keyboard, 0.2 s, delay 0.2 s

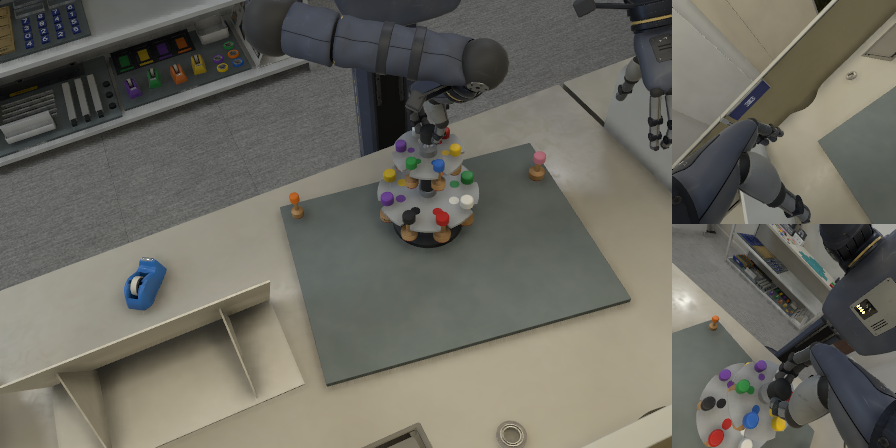R 79 787 838, 0 100 0, -51 0 86, 23, tips 15 26 124, 24 64 125, 6 65 125, -10 42 56, -22 42 51. L 405 743 784, 0 100 0, -21 0 98, 96, tips 15 12 123, 21 -106 124, 4 -106 125, -13 -107 122, -28 -104 102. Camera 1045, -8 77 63, 99 10 0

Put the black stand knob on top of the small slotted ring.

R> a1 f5 w1 x15 thumb -2 0 0
